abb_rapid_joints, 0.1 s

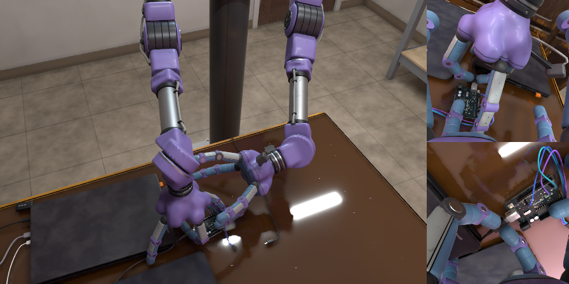R joints 50 3 36 34 -96 -2, 762 -283 11, 10 5 -99, 88 47 11, 5, tips 0 -8 163, 117 3 176, 0 17 162, -121 0 175. L joints 47 -17 19 -121 68 -151, 720 -220 111, 22 -96 -19, -35 -26 90, 186, tips 0 110 179, 110 0 179, 5 -96 182, -110 0 179. Camera 1271 -326 904, -67 14 -73, 20 98 1
T_ROB_R: MoveAbsJ [49.5,3.1,35.8,34.2,-96.0,-1.8], vmax, fine, tool0;
T_ROB_R: g_MoveTo 5.2;
T_ROB_R: Set_thumb [0.0,-8.1,163.0];
T_ROB_R: Set_index [117.0,2.9,175.7];
T_ROB_R: Set_middle [0.1,16.7,161.8];
T_ROB_R: Set_ring [-120.7,-0.2,174.9];
T_ROB_L: MoveAbsJ [47.2,-17.1,19.3,-120.9,68.1,-151.1], vmax, fine, tool0;
T_ROB_L: g_MoveTo 186.5;
T_ROB_L: Set_thumb [0.0,109.7,178.9];
T_ROB_L: Set_index [109.8,0.0,178.8];
T_ROB_L: Set_middle [4.6,-96.4,181.8];
T_ROB_L: Set_ring [-109.8,0.0,178.8];

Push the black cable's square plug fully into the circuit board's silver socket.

T_ROB_R: MoveAbsJ [49.1,2.0,35.6,31.9,-94.6,-2.1], vmax, fine, tool0;
T_ROB_R: g_MoveTo 0.0;
T_ROB_R: Set_thumb [0.0,9.0,147.5];
T_ROB_R: Set_index [115.0,-0.4,176.6];
T_ROB_R: Set_middle [0.4,-6.3,142.3];
T_ROB_R: Set_ring [-116.6,0.3,177.0];
T_ROB_L: MoveAbsJ [50.9,-16.5,9.7,-116.3,69.0,-156.2], vmax, fine, tool0;
T_ROB_L: g_MoveTo 195.4;
T_ROB_L: Set_thumb [0.0,109.8,178.8];
T_ROB_L: Set_index [109.9,0.0,178.8];
T_ROB_L: Set_middle [-7.4,-152.3,150.8];
